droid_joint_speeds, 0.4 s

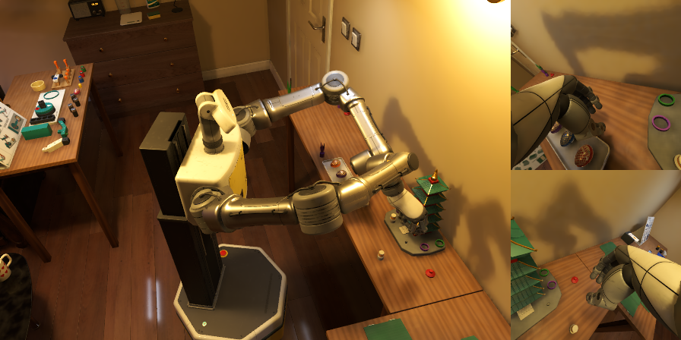R joints 115 47 -104 85 -97 76 -75, 698 -121 987, 9 10 -99, 75 -66 0, 27, tips 15 29 134, 25 72 135, 7 73 135, -11 44 71. L joints 97 46 -93 95 -108 100 -35, 630 174 864, 16 -1 -99, -26 -96 -3, 27, tips 15 -29 134, 26 -72 135, 7 -72 135, -11 -43 71. Torso joints 584. Base. Camera 424 -972 1995, -17 71 -68, 98 16 -8

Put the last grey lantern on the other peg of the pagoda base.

[-0.14, -0.06, -0.10, 0.45, -0.25, -0.07, 0.58, 0.73, 0.000, 0.000, 0.000, 0.000, 0.000, 0.000, 0.000, 0.000, 0.000, 0.000, 0.000, 0.000, -0.04, 0.55, -0.08, 0.46, -0.04, -0.03, -0.02, 0.73, 0.000, 0.000, 0.000, 0.000, 0.000, 0.000, 0.000, 0.000, 0.000, 0.000, 0.000, 0.000, 0.002, 0.000, 0.000, 0.000]
